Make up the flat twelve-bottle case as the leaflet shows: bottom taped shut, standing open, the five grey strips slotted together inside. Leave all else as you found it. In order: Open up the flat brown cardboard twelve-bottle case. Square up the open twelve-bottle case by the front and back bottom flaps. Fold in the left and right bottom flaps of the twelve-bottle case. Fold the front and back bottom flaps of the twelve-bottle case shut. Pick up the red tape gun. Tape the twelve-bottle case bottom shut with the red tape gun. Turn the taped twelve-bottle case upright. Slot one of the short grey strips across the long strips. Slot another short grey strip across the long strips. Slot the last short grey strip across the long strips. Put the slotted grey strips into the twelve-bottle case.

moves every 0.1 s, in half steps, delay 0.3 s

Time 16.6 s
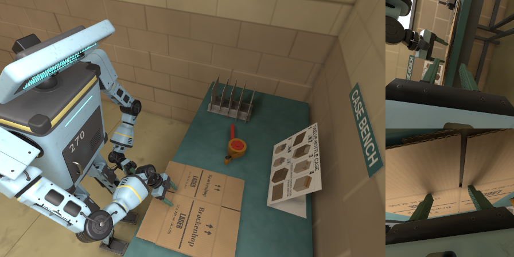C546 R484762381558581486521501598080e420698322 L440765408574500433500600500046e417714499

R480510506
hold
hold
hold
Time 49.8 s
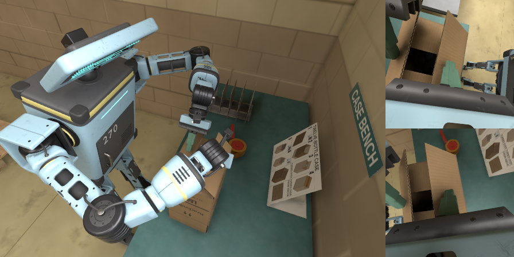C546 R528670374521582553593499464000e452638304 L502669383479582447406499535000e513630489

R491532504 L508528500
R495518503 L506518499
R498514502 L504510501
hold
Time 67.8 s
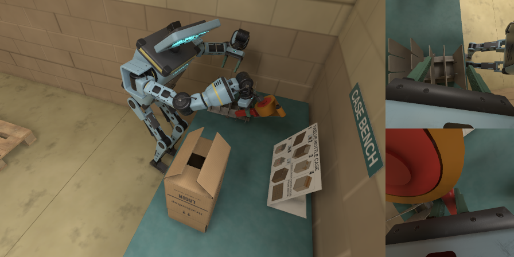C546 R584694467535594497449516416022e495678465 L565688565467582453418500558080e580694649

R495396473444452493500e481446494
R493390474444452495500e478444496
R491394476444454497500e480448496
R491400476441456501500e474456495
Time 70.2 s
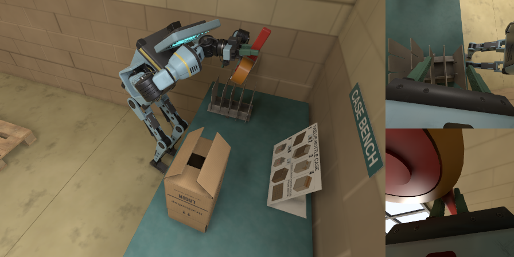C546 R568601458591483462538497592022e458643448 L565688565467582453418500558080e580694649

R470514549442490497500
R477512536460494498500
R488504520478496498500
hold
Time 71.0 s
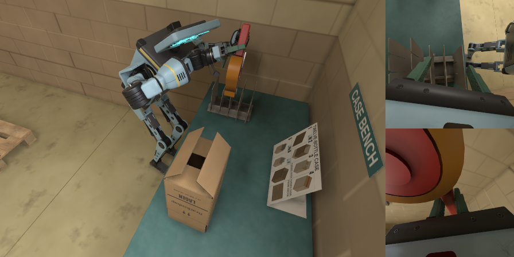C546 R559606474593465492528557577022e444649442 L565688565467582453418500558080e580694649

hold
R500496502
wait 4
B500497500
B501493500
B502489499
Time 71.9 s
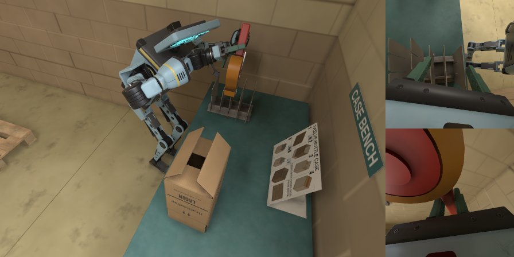C546 R559605474593465492528556578022e444649442 L565688565467582453418500558080e580694649

B502486499
B502482499
R498498500498500502500 B503479499
B503477498
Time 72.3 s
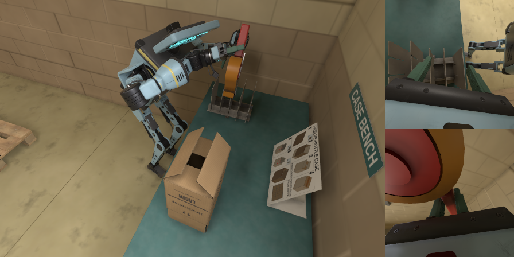C546 R557605471593465492528556578022e443649439 L563688562467582453419500558080e579694647

B504474498
B504471498
R500498500 B504469499
B505467498
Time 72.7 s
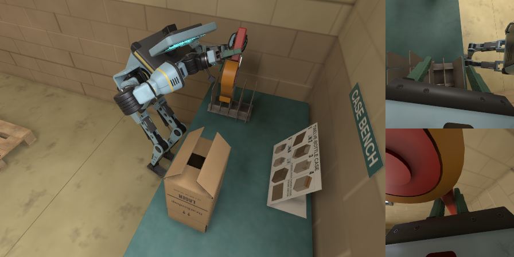C546 R552605462593465491528557577022e438648432 L558688553467582453419500558080e575694638

B505465498
B505464498
B505463498
R500498502496500501500 B505462498
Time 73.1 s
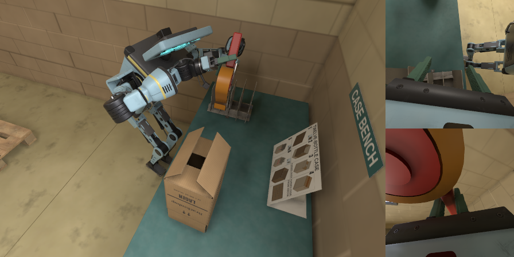C546 R545605448593465491529557577022e431648419 L552688540466582453419500559080e570694625

B505462498
R498498500498500500500 B505462497
B505463497
R500498502 B505463498
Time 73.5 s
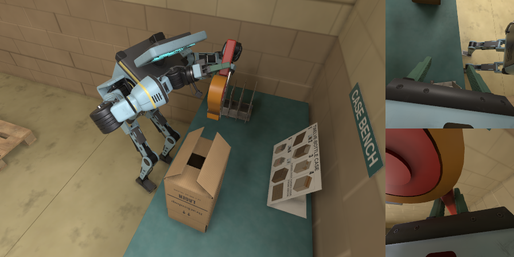C546 R537605433593466491529558576022e422648405 L544688524466582454419500559080e562694610

B505464498
B505465498
B505467498
B505469498
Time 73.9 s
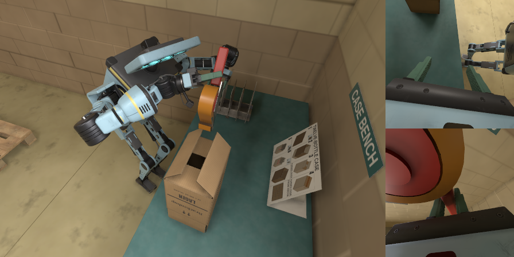C546 R528605417593465490530557576022e413648390 L536688509466582454420500560080e555694594

B504471498
B503474499
B503477499
B503479499
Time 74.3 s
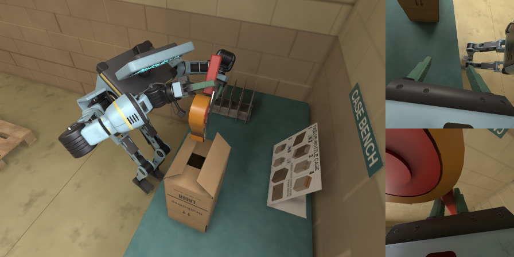C546 R520605404593465489530557576022e406648377 L529688495466582454420500560080e548694580

B503482499
B502486499
B501489499
B501493499
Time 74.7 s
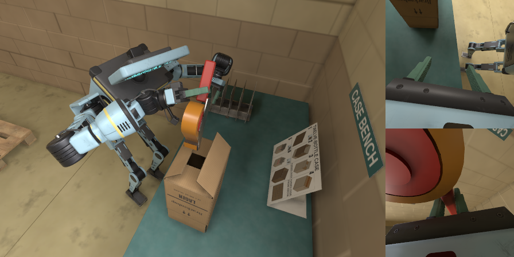C546 R515605395593465489530557576022e400648367 L524688486465582454421500561080e543694570

B501497500
hold
hold
hold
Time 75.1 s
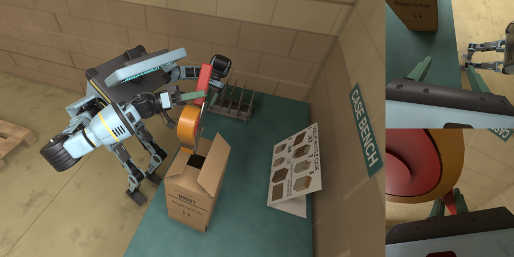C546 R512605390593465489531557576022e397648363 L522688482465582455421500561080e541694565

hold
hold
hold
R500498498 L500498498
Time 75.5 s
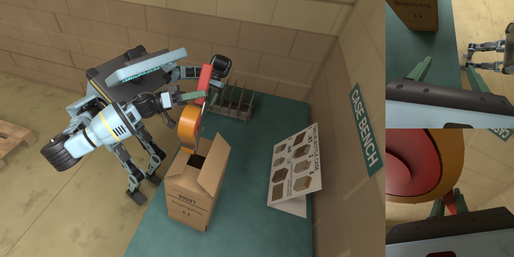C546 R513605391593465489531557576022e397648363 L522688482465582454421500561080e541694565

R494498476500500500500 L498486479
R489498451502500498500 L497472455
R483498419507500497500 L494454425
R479498398509502496500 L492442407e519456392
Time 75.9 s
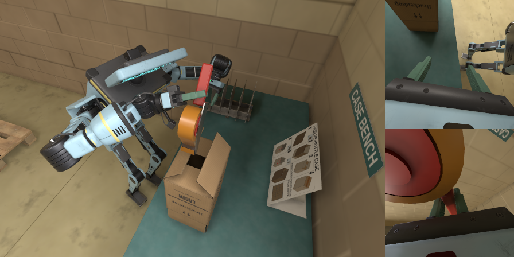C546 R513605390593465489530557576022e397648363 L522688481465582454421500561080e541694565

R477496389509502496500 L492438398e512436400
R479498392509500496500 L494438397498498502500e502436407
R478504396511500496500 L492442395491496504500e494452407
R477518400513502494500 L491448390484496507500e488468414
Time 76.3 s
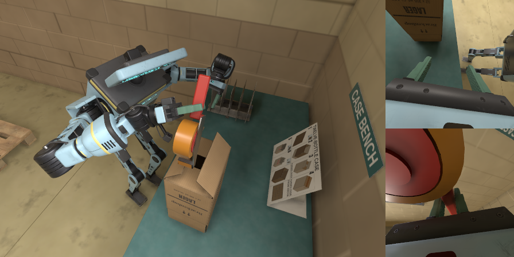C546 R509605368592463486533551580022e389655360 L521675461465582455421500561080e546684541

R479536420514502493500 L491458392477494512500
R484554446516502493500 L492466396471490515500
R489564465516500493500 L494476407468490516500e489530455
R487568471516500493500 L496482420468490518500e489538461
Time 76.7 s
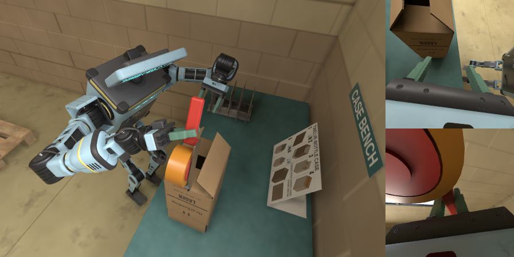C546 R504608348591461482535542584022e385660358 L519664440462577448420501560080e545677526

R487572473518500493500 L496488428468490518500
R489572473518500491500 L497492434468490518500
R489572473516500491500 L496492438468490518500
R489570473516500493500 L498494440470490517500
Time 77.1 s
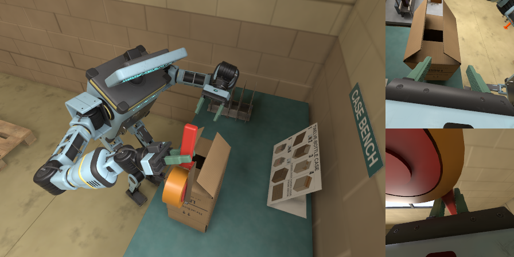C546 R501623340588460477536529589022e383675356 L518659420458558430415503553080e542681514

R490554480513500494500 L495494442470490517500
R494538487509500496500 L495492442468490518500
R497518493 L495492444468490518500
L498494447470490517500
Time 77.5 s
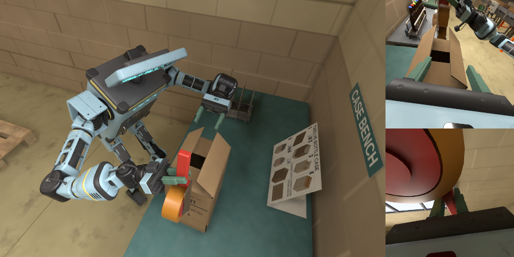C546 R499639334586458471537515592022e381691356 L517658407458535417411503546080e540691509

R500496500500500500500 L498494457477492514500
L498496469484496509500
L499498484491498504500
hold
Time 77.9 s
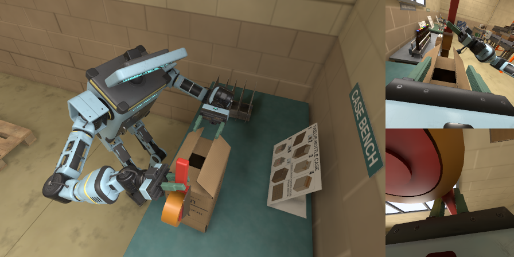C546 R498643333586458470538511592022e381696357 L517656394461510409408501539080e535701503

hold
hold
hold
R504500509 L501512504
R507500516 L502528509
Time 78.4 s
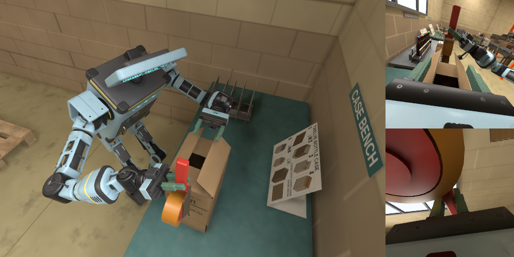C546 R498643333586458470538511592022e381696357 L517656391462504408408500538080e532704501

R509500518 L503542507
R507498516 L502552502
R506498513 L498556500
R506496513 L498558500e494534519
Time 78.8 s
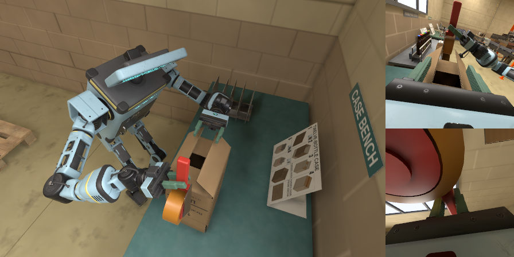C546 R499643335586458470538511592022e381696357 L517660392462504408407500538080e532707502

R506498513 L500554500
R506498513 L502548500
R506498513 L500540500
R507498514 L500534500
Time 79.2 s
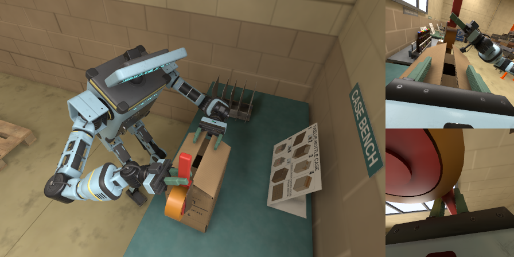C546 R500643338586458470538511592022e382696357 L517671392462502407407500538080e531714505

R507498516 L500526500
R507498516 L502520498
R509498518 L502516498
R511500518
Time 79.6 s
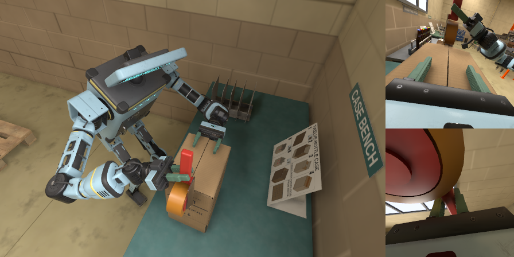C546 R502643341586458470538511592022e383696357 L517677392462502407407500538079e529719507

R507500514
hold
hold
hold
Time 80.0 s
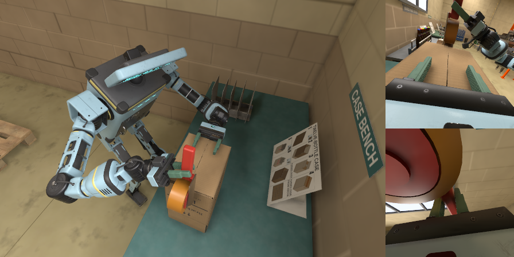C546 R503643344586458470538514591022e384696357 L517678392462502407407500538080e529719507

L502516498
R505496505 L502520498
R506482509502498498500
R507468514500498500500
R509462514500498500500
R509460516500498500500
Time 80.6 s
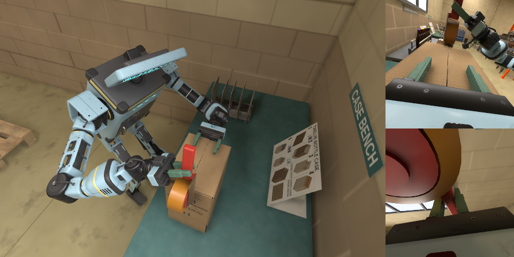C546 R503643344586458470538514591022e385696357 L517678393462502407407500538080e529720507

R510464520496498501500
R511468525493498503500
R513470525493498503500
R513470527491498502500
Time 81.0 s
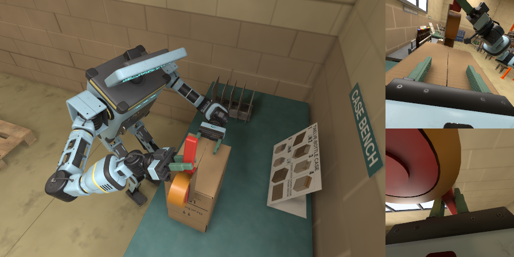C546 R504636346587459472538518591022e386690356 L517678393462501407407500538080e529720507

R516476534489498504500
R520486541484498507500
R524496545482498509500 L502520498
R523500549482498509500
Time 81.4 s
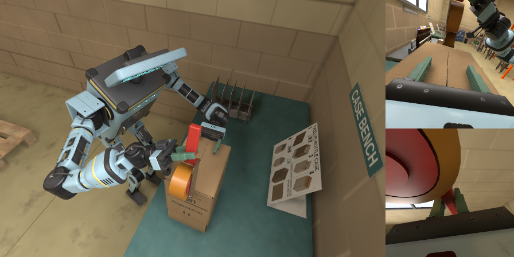C546 R506629351588459476537528588022e388683356 L517678393462501407407500538080e529720507

R527508560482498509500
R530512567480500508500
R530514565482500507500
R528514563487500506500
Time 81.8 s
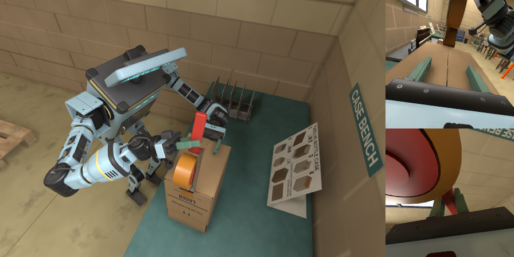C546 R510628361591462482534542584022e391678356 L517678392462501407407500538080e529720507

R528514563487500506500 L502516498
R529514561489500506500 L502514498
R527514560489498506500 L502512498
R527516560489498506500
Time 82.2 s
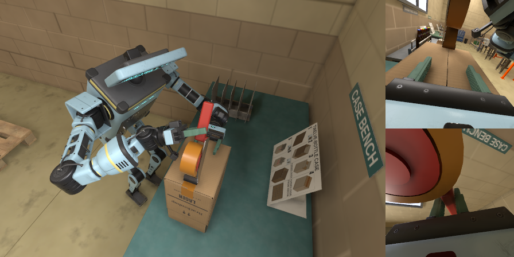C546 R516630376593464487532555577022e397675356 L517678392462501407407500538080e529720507

R526514556491500504500
R524512556493500503500
R522512553495500503500
R524512554495500503500
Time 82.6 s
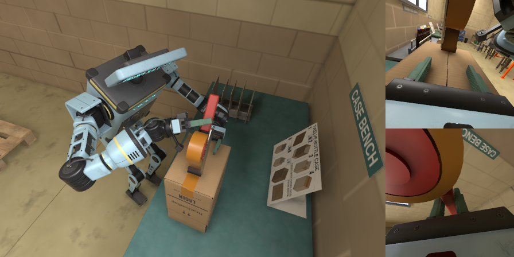C546 R521633390594468491529565570022e405672358 L517678392462502407407500538080e529720507

R524512554495498503500
R521510547495500503500
R515508529
hold
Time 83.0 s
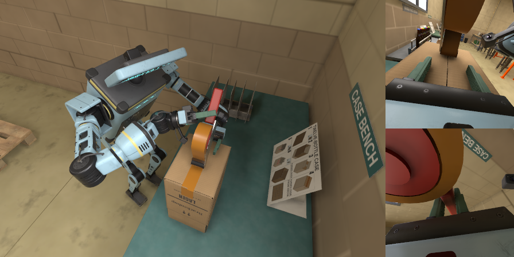C546 R526635402595470493527571565022e414669361 L517678392462502408407500538080e529719507

hold
hold
R502504500 L502500498
R504504503 L507488497
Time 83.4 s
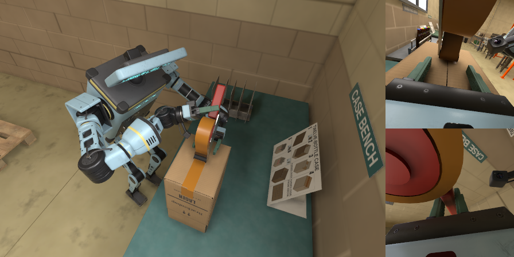C546 R529637409596471494526574563022e420668363 L517678392462502408408500538080e529719507

R505504505502498500500 L529484487
R503504507 L553486478
R503504507 L576494468
R503504507 L587498464
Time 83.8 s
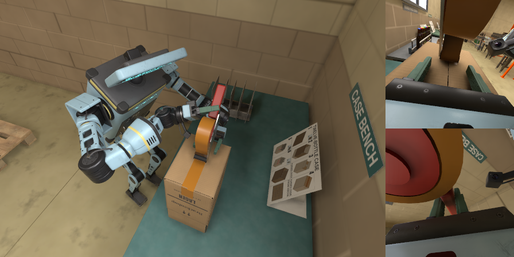C546 R530637410596472494526574562022e420668363 L518676392462503408407500538080e530718507

R503504507504500499500 L585502464
R504504511 L573506470
R511506527500500500500 L547516481
R520510545498500502500 L522524492
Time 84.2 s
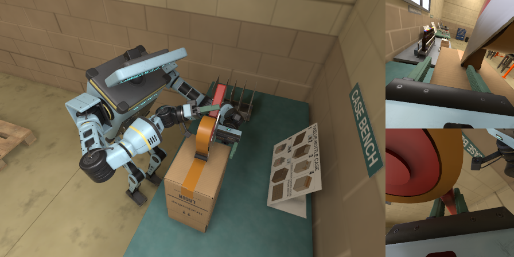C546 R530637411596472495525575561022e421667364 L535675385462503408408500538080e529711500

R524512556498500502500 L509524498
R524512556495500503500 L502522500
R522514551495500503500 L502524498
R523514549495500503500
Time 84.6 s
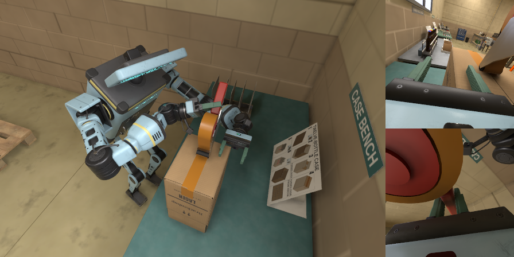C546 R533639418596473496524577558022e425666366 L543677382462503408408500538081e528706494

R522512551497500504500
R522512551498500502500
R523514547496500501500
R522514545498498502500 L502522498
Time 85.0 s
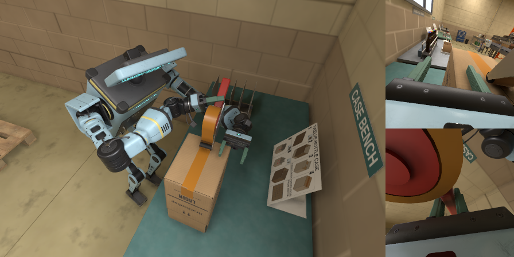C546 R538641430597475497522582553022e434664372 L543678382462501407407499538081e527706494

R520512543498498502500
R520512543498500502500
R520512543498500502500
R519514540498500502500
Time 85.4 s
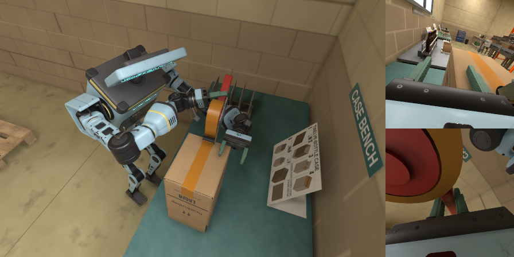C546 R543644442597478499520586548022e444661381 L543678382462501407407498538080e527707494

R510518520
R502522502
R496516487
R495506483496500501500
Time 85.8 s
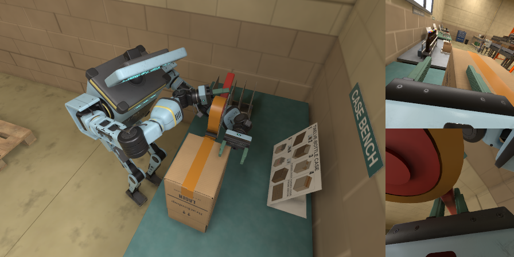C546 R546647450598479499519586547022e449662386 L543678382462501407407498538081e527707494

R495502483
R497502485
R500512488
R500522492
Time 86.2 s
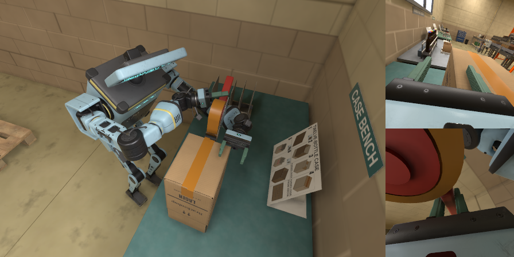C546 R545650448598479500519587546022e448664385 L543678382462501407407498538081e527707494

R499528494
R501528494
R502526492
R501526494
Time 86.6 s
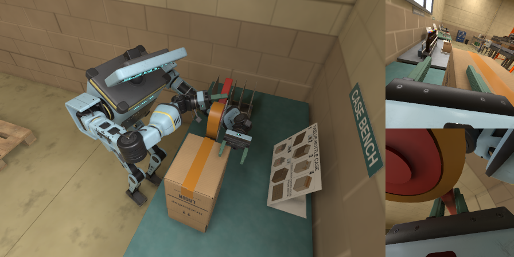C546 R544654447598478500519586547022e448667384 L543678382462501407407498538080e527707494

R501528494
R500522492496500501500
R496498479507500497500
R491472466518502493500
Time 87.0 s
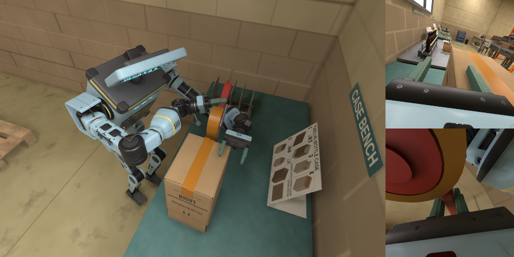C546 R544659447598478500519586547022e448670383 L543678382462501407407498538080e527707494

R486462458522502490500
R484462456522500490500
R485464454522500490500
R485466452524500491500
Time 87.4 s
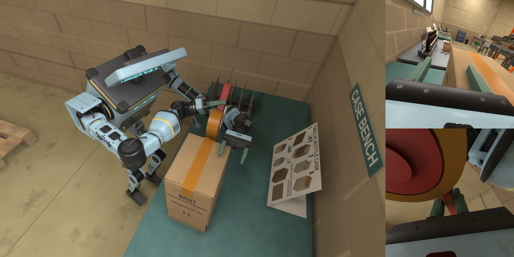C546 R543657443597474497523579557022e447673381 L543678382462501407407498538081e527707494

R483470452524500491500
R483476452520502490500
R491486466509502494500
R498498481500502500500
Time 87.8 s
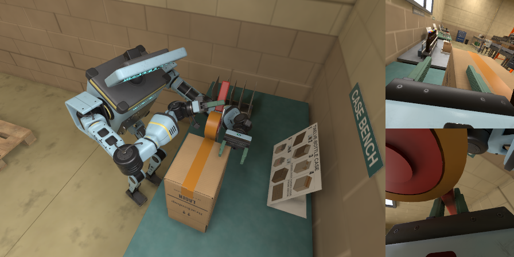C546 R539649434594467491529562573022e443678377 L543678382462501407407498538081e527707494

hold
hold
R506506501493500503500e500490500
R510508512491500504500e505482505
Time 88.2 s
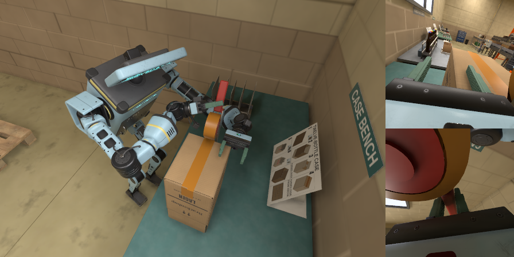C546 R537646429592464487532553578023e441681376 L543678382462501407407498538080e527707494

R515506527489500504500
R519500540489500504500 L500520498
R521494547489500504500 L500510498
R520478543491500504500 L500498498
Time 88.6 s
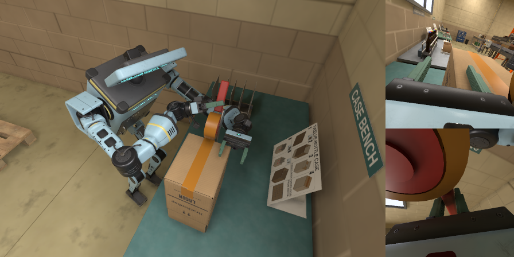C546 R538647431593465488531557576023e442679376 L543678382462501407407498538081e527707494

R516452532491500504500 L502478502503500495500
R508428520 L504458511503500495500
R496416497493498503500 L513462537510504492500
R485414471 L522476562518506489500e537464540
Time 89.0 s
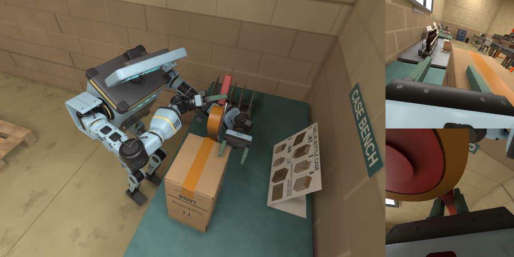C546 R543644441594467490530562572022e448675383 L544677381462503407407499538080e527706494

R478422447498500500500 L529484571521506488500
R473436429 L528486573521508488500
R466456416500500498500 L528488573521508488500
R463478411502500498500 L526488573521508488500
